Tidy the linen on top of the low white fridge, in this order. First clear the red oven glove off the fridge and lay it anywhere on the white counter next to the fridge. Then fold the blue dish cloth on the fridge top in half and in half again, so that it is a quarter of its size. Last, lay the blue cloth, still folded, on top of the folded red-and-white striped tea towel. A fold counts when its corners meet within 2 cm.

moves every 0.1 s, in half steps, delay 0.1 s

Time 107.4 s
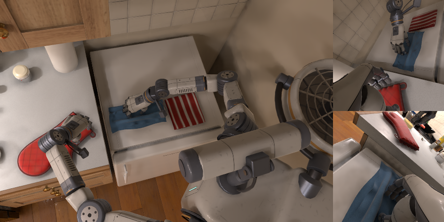C567 R512809369500600500403500475040t515520624i521575625m504575625r487575622l472576609e598740378 L460773331500600500456500410048t515484624i521422625m504421626r487421621l472419609e483721257

hold
R502510499501500498500
hold
Rt500500501m501500501
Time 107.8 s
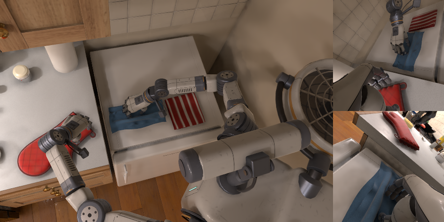C567 R512809368501600500403501475039t515520624i521574625m504574625r487575622l472576609e597740378 L460773331500600500456500410048t515484624i521422625m504421626r487421621l472419609e483721257

hold
R504510501
Rt500499500
Rt500506500i500495500m500495500r500495500l500496500
hold
Ri500495500m499495500r500495500l500496500
Rt500506500i500495500m499495500r500495500l500495500
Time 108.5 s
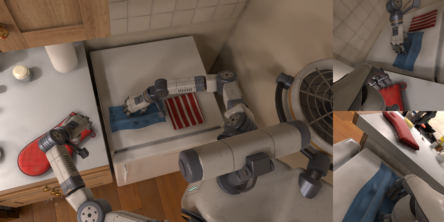C567 R512809369501600500403501475033t515522625i521571625m505570625r487572622l472573609e597740378 L460773331500600500456500410048t515484624i521422625m504421626r487421621l472419609e483721257

Rt500506500i500495500m500495500r500495500
Rt500506500i500495500m500495500r500495500l500495500
Rt500507499i500495500m500495500r500495500l500495500
Rt500507499i500494500m500495500r500495500l500494500
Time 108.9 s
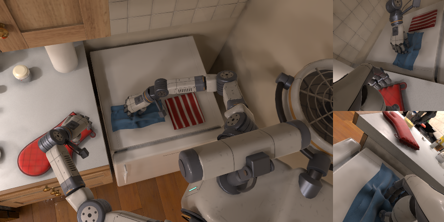C567 R512809369501600500403501475024t515526625i521565626m504564625r487566622l472568609e597740378 L460773331500600500456500410048t515484624i521422625m504421626r487421621l472419609e483721257

R502510499t500506499i500494500m500495500r500495500l500494500
R504510499t500505500i500494500m500495500r500495500l500494500
Rt500504500i500494500m500495500r500495500l500494500
Rt500504500i500494500m500495500r500495500l500494500
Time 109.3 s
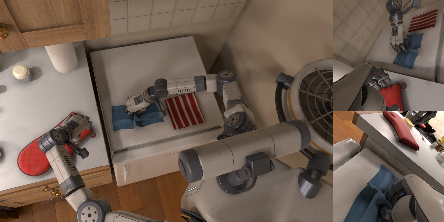C567 R512809368501600500403501475011t515533624i521559626m504558625r487560622l472561610e597740378 L460773331500600500456500410048t515484624i521422625m504421626r487421621l472419609e483721257

R504512501t500505500i500494500m500495500r500495500l501494500
Rt500505500i500494499m500495500r500495500l501494500
Rt500505500i500494499m500495500r500495500l500494500
Rt500501499i500494498m500494499r500494500
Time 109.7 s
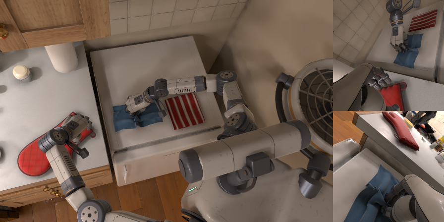C567 R512809368501600500403501475002t515536625i521553626m504553626r487553622l472554610e597740378 L460773331500600500456500410048t515484624i521422625m504421626r487421621l472419609e483721257

Rt501506498i500496499m500498499r500495500
R506512502t501513496i499493497m501497498
Rt502519495i499491497m501496498
Rt502519494i499490496
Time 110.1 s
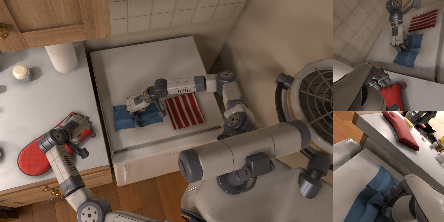C567 R511809368501600500403501475001t515535625i521551626m504551626r487547622l472549610e597740378 L460773331500600500456500410048t515484624i521422625m504421626r487421621l472419609e483721257

Rt502519494
Rm500494497
hold
hold
R500498500
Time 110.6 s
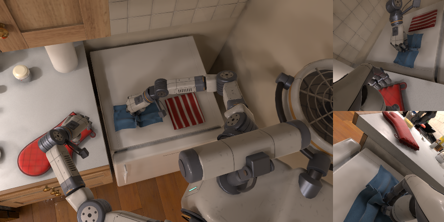C567 R512809369501600500403501475000t515536625i522552626m504552626r487547622l472549610e597740378 L460773331500600500456500410048t515484624i521422625m504421626r487421621l472419609e483721257

R502492499
R499478498
R497462495499498502500
R491448495
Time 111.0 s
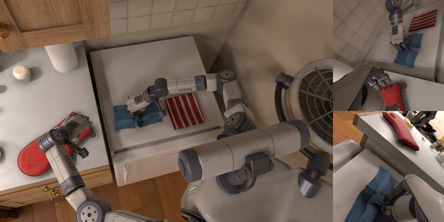C567 R512807368502600500403502475000t515537625i522552626m504552626r487547622l472549610e598739378 L460773331500600500456500410048t515484624i521422625m504421626r487421621l472419609e483721257

R486444492
R481442488
R477442485
R474446482
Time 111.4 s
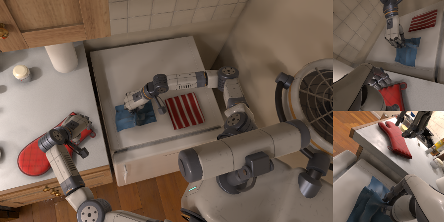C567 R509795366501600500403501474000t515537625i522552626m504552626r487547622l472549610e597736380 L460773331500600500456500410048t515484624i521422625m504421626r487421621l472419609e483721257

R468450480
R463454476
R462462474
R464472474
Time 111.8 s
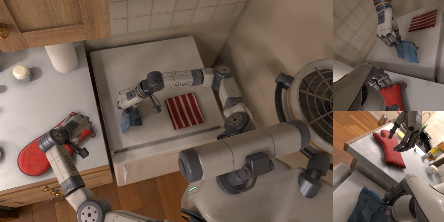C567 R502784362501600500403501474000t515537625i522552626m504552626r487547622l472549610e590735381 L460773331500600500456500410048t515484624i521422625m504421626r487421621l472419609e483721257

R467482479
R474490484
R481496486
R490498493
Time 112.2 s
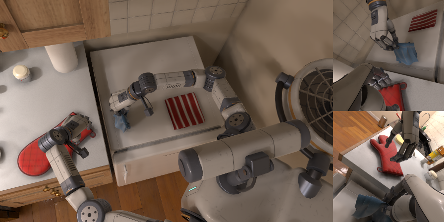C567 R495779357501600500403501474000t515537625i522552626m504552626r487547622l472549610e582736379 L460773331500600500456500410048t515484624i521422625m504421626r487421621l472419609e483721257

hold
hold
hold
hold
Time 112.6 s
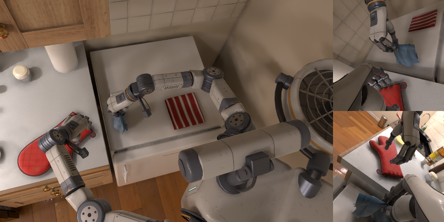C567 R493779356501600500403501474000t515537625i522552626m504552626r487547622l472549610e581737379 L460773331500600500456500410048t515484624i521422625m504421626r487421621l472419609e483721257

hold
hold
hold
hold
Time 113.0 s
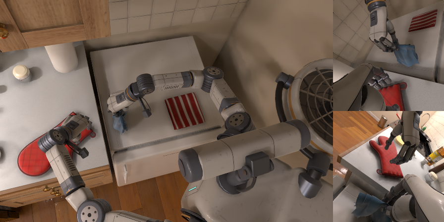C567 R493779356501600500403501474000t515537625i522552626m504552626r487547622l472549610e581737379 L460773331500600500456500410048t515484624i521422625m504421626r487421621l472419609e483721257

hold
hold
hold
hold
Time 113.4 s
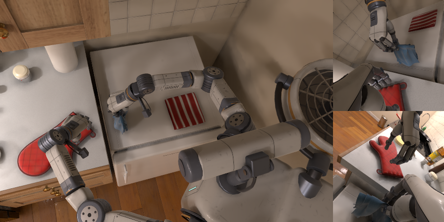C567 R493779356501600500403501474000t515537625i522552626m504552626r487547622l472549610e581737379 L460773331500600500456500410048t515484624i521422625m504421626r487421621l472419609e483721257

hold
hold
hold
hold
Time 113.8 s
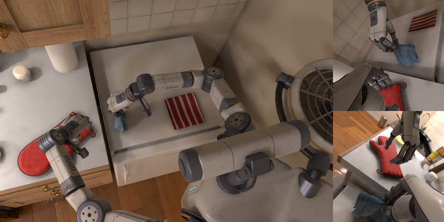C567 R493779356501600500403501474000t515537625i522552626m504552626r487547622l472549610e581737379 L460773331500600500456500410048t515484624i521422625m504421626r487421621l472419609e483721257

hold
hold
hold
hold
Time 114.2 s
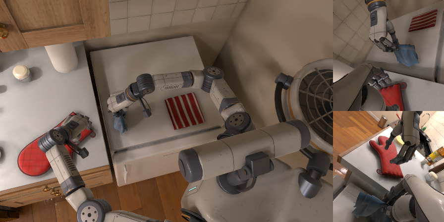C567 R493779356501600500403501474000t515537625i522552626m504552626r487547622l472549610e581737379 L460773331500600500456500410048t515484624i521422625m504421626r487421621l472419609e483721257

R505496510502494501500
R511492520502488499500
R519486533503484497500
R525484543502480494500
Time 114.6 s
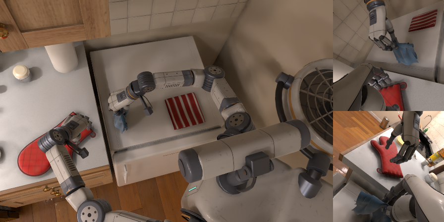C567 R495778358501600501405501470000t515537625i522552626m504552626r487547622l472549610e582736380 L460773331500600500456500410048t515484624i521422625m504421626r487421621l472419609e483721257

R530484553504476495500
R533488556504472495500
R533494556506468494500
R533496558506466494500
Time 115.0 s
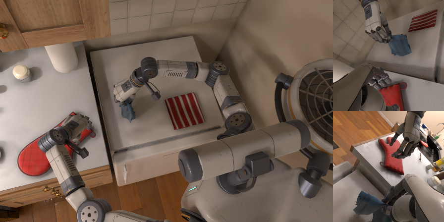C567 R501775369505600503412506454000t515537625i522552626m504552626r487547622l472549610e585731382 L460773331500600500456500410048t515484624i521422625m504421626r487421621l472419609e483721257

R534498559506466494500
R537500564509466492500
R538502566509464492500
R538502566506464494500
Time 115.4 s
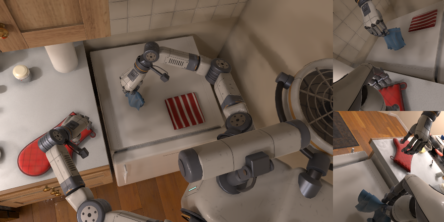C567 R509774383508599510427513433000t516537625i522552626m504551626r487547622l472549610e585728383 L460773331500600500456500410048t515484624i521422625m504421626r487421621l472419609e483721257

R539500564506466494500
R540500562509466492500
R542502561511466493500
R542502561510466495500
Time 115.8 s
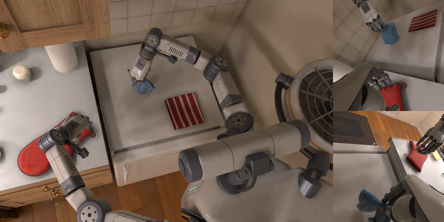C567 R518774397509598517447519417000t516537625i522552626m504551626r487547622l472549610e582725384 L460773331500600500456500410048t515484624i521422625m504421626r487421621l472419609e483721257

R543502557509466497500
R543502553511466497500
R544502553511464499500
R544502553511464499500
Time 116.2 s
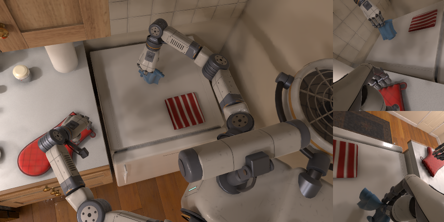C567 R527775410506596526470526408000t516537625i522552626m504551626r487547622l472549610e581723385 L460773331500600500456500410048t515484624i521422625m504421626r487421621l472419609e483721257

R545502551511466499500
R546502549511466499500
R548502550511466499500
R546502549511468499500
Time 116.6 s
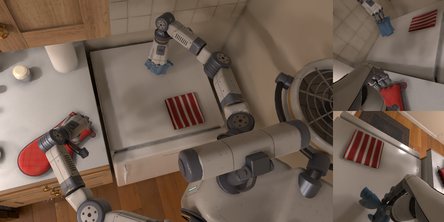C567 R537775422498594534496533406000t516537625i522552626m504551626r487547622l472549610e583721385 L460773331500600500456500410048t515484624i521422625m504421626r487421621l472419609e483721257

R542502546509470498500
R536502540509474498500
R529502534507476498500
R523500528506482500500
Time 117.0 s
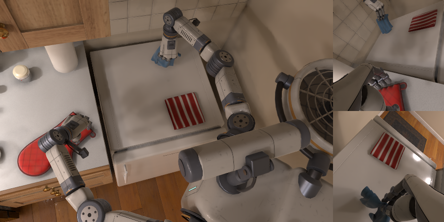C567 R546775432491592539517540410000t516537625i522552626m504551626r487547622l472549610e584719386 L460773331500600500456500410048t515484624i521422625m504421626r487421621l472419609e483721257

R517500520504486499500
R514502515502490499500
R506500506502496499500
hold
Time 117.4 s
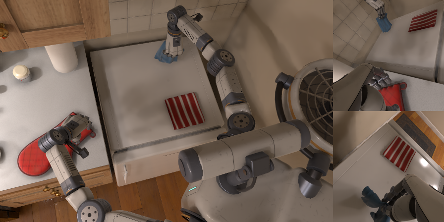C567 R550776437487591540527542413000t516537625i522552626m504551626r487547622l472549610e584718386 L460773331500600500456500410048t515484624i521422625m504421626r487421621l472419609e483721257

R500500500
hold
hold
hold
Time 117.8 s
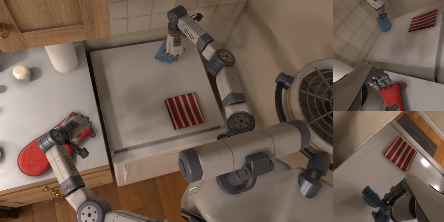C567 R550776437487590541528543414000t516537625i522552626m504551626r487547622l472549610e585718386 L460773331500600500456500410048t515484624i521422625m504421626r487421621l472419609e483721257

hold
hold
hold
hold
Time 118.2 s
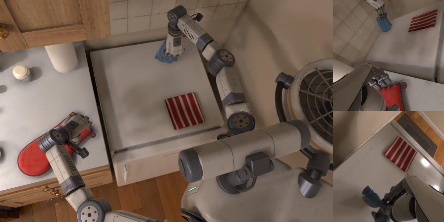C567 R550776437487590541528543414000t516537625i522552626m504551626r487547622l472549610e585718386 L460773331500600500456500410048t515484624i521422625m504421626r487421621l472419609e483721257

hold
hold
hold
hold
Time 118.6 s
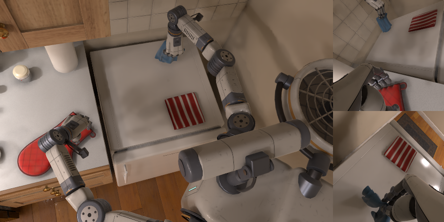C567 R550776437487590541528543414000t516537625i522552626m504551626r487547622l472549610e585718386 L460773331500600500456500410048t515484624i521422625m504421626r487421621l472419609e483721257

hold
hold
hold
R504506495
R505512489e520500502
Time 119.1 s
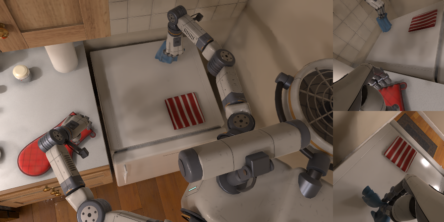C567 R550776437487590541528543414000t516537625i522552626m504551626r487547622l472549610e585718386 L460773331500600500456500410048t515484624i521422625m504421626r487421621l472419609e483721257

R507518483
R507522477498500501500
R510524466
R515522458
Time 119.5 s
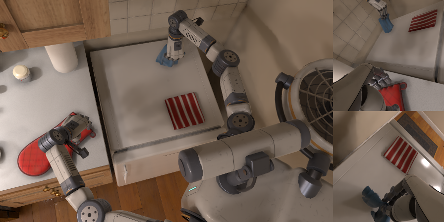C567 R552779433487591540528542414000t516537625i522552626m504551626r487547622l472549610e590719386 L460773331500600500456500410048t515484624i521422625m504421626r487421621l472419609e483721257

R516522453500500500500
R515522450
R515522450
R514520454
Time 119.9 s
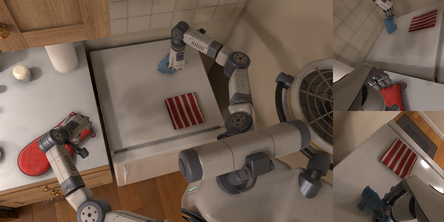C567 R555784423487590541527543414000t516537625i522552626m504551626r487547622l472549610e602720386 L460773331500600500456500410048t515484624i521422625m504421626r487421621l472419609e483721257

R511516464
R508512473
R505508485
hold
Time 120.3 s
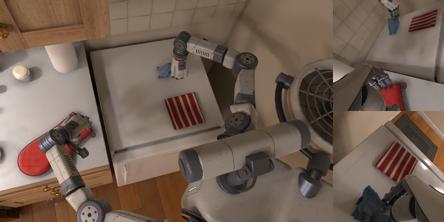C567 R558788415487590541527543414000t516537625i522552626m504551626r487547622l472549610e608718385 L460773331500600500456500410048t515484624i521422625m504421626r487421621l472419609e483721257

hold
hold
hold
hold
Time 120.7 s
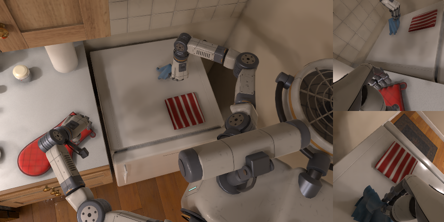C567 R558788415487591540527542414000t516537625i522552626m504551626r487547622l472549610e608718385 L460773331500600500456500410048t515484624i521422625m504421626r487421621l472419609e483721257

hold
hold
R503504490
R506508479
R509514469
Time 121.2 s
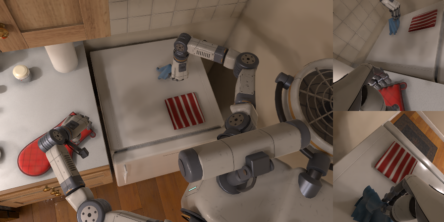C567 R558789414487591540527542414000t516537625i522552626m504551626r487547622l472549610e609718384 L460773331500600500456500410048t515484624i521422625m504421626r487421621l472419609e483721257

R512520462
R512526462
R510532466498498499500
R509536469
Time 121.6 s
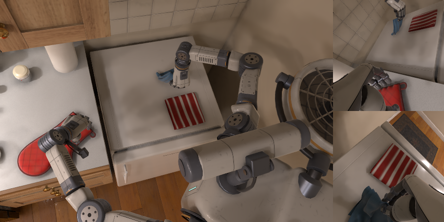C567 R560793406487591540527542414000t516537625i522552626m504551626r487547622l472549610e612716384 L460773331500600500456500410048t515484624i521422625m504421626r487421621l472419609e483721257

R509538471500498500500
R508534473
R506528479
R505520485
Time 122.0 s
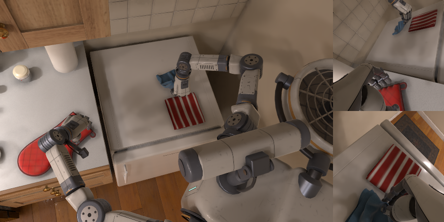C567 R562801400487591540529542414000t516537625i522552626m504551626r487547622l472549610e613718383 L460773331500600500456500410048t515484624i521422625m504421626r487421621l472419609e483721257

R503514489
R502508494
hold
hold
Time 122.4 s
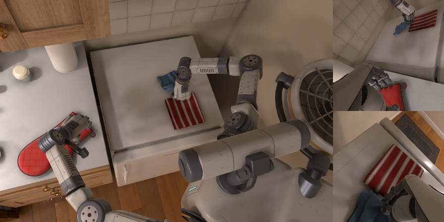C567 R563804397486591540529542414000t516537625i522552626m504551626r487547622l472549610e614718383 L460773331500600500456500410048t515484624i521422625m504421626r487421621l472419609e483721257

hold
R502492494
R503484489
R507478483502498501500
R512476474
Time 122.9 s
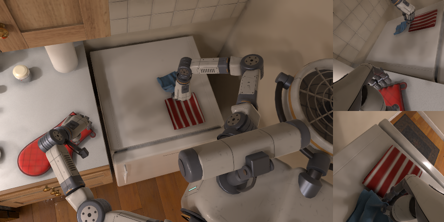C567 R563803396487591540529542414000t516537625i522552626m504551626r487547622l472549610e614717383 L460773331500600500456500410048t515484624i521422625m504421626r487421621l472419609e483721257

R515478463502500501500
R519482451502500501500
R523490446502498501500
R523498444502498501500
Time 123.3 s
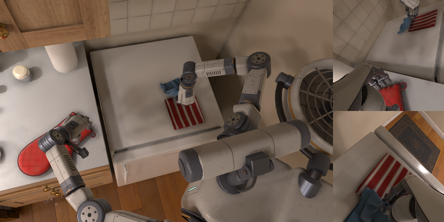C567 R567798388486590542529544415000t516537625i522552626m504551626r487547622l472549610e619711382 L460773331500600500456500410048t515484624i521422625m504421626r487421621l472419609e483721257

R524506442
R524510442502498501500
R521514446
R521518446
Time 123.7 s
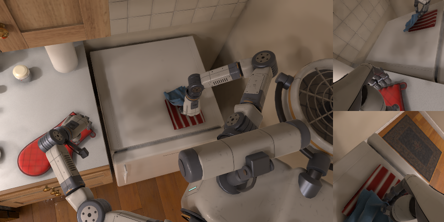C567 R572799376485589543530546416000t516537625i522552626m504551626r487547622l472549610e622708381 L460773331500600500456500410048t515484624i521422625m504421626r487421621l472419609e483721257

R516516453499502502500
R514510460
R511506470500500500500
R506502479
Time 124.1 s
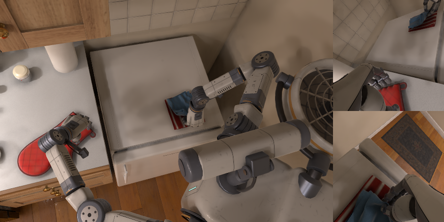C567 R576802366484589544530546417000t516537625i522552626m504551626r487547622l472549610e622708381 L460773331500600500456500410048t515484624i521422625m504421626r487421621l472419609e483721257

R503500489
hold
hold
hold
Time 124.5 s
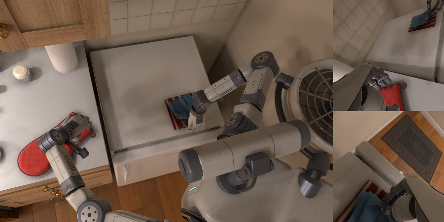C567 R577802363484589543530546417000t516537625i522552626m504551626r487547622l472549610e622709381 L460773331500600500456500410048t515484624i521422625m504421626r487421621l472419609e483721257

Rt501515495i498492497m501497498r500502500l500501500
Rt500504497i499501499m500505499r500509500l499507500
Rt499492499i500513500m500514500r500518500l499519501
Rt499488500i500513499m500514500r499519500l500519500
Rt500486500i500515499m500513500r500513500
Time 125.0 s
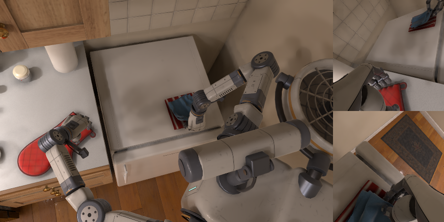C567 R577802363484589544530546417009t515535624i521558626m504560625r487559622l471561610e622709381 L460773331500600500456500410048t515484624i521422625m504421626r487421621l472419609e483721257

Rt500493500i500507499m500506500l502506499
Ri500503500r501502500
hold
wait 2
R501488498
